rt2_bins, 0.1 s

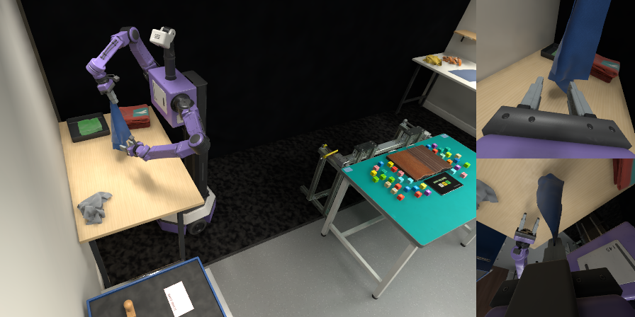R 395 -8 1231, -25 19 -95, -60 -80 0, 2. L 407 115 1001, 26 -92 -29, -96 -27 0, 48. Base. Camera 761 1651 2219, -47 -60 -65, -83 56 8

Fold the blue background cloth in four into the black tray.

0 128 128 128 128 128 128 254 132 118 125 127 129 126 125 128 128 128
